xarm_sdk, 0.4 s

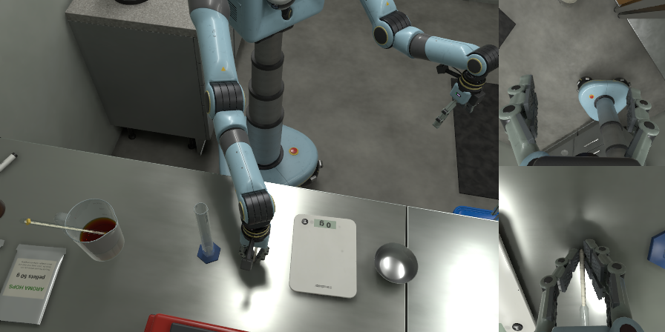R 636 -491 14, 9 -8 -99, -71 -71 0, 7. L 614 241 78, 0 0 -100, 0 -100 0, 104. Camera 999 -750 1120, -46 31 -83, 56 83 0
right.set_servo_cartesian([635.7, -491.3, 14.1, -179.8, -7.0, -45.1])
right.set_gripper_position(55)
left.set_servo_cartesian([614.4, 241.1, 78.0, -180.0, 0.1, 0.0])
left.set_gripper_position(850)

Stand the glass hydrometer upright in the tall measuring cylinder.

right.set_servo_cartesian([634.0, -490.4, 37.4, -179.6, -12.1, -45.2])
right.set_gripper_position(0)
left.set_servo_cartesian([614.0, 241.0, 78.3, -180.0, 0.0, 0.0])
